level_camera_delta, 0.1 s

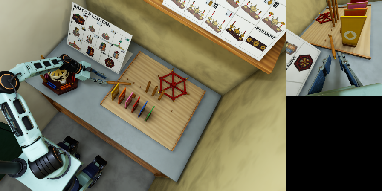R -106 1248 547, 72 69 -1, -1 -1 -100, 28. Base. Camera 1321, 11 93 34, 99 -12 0

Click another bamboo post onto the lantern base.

R500504500500500500500 B500500500
